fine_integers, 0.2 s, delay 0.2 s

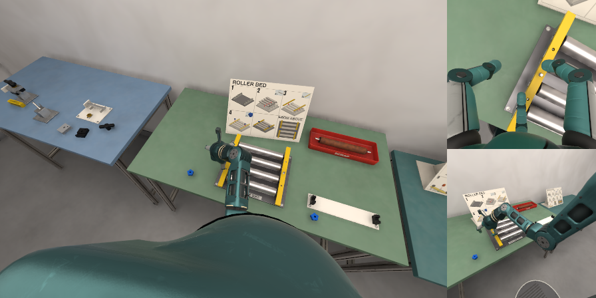R 535 214 112, 44 20 -88, 5 -98 -20, 76, tips 0 -46 152, 40 23 152, -40 23 152. Base. Camera 96 26 861, 52 21 -83, 37 -93 0
53508,21422,11209,-28596,-28,-6725,7572,0,-4643,15241,4009,2315,15234,-3963,2288,15224,0,0,0

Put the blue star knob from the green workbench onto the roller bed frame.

51614,23790,11885,-26053,-10344,-12098,7589,0,-4653,15238,4019,2311,15235,-3986,2330,15209,9,0,0
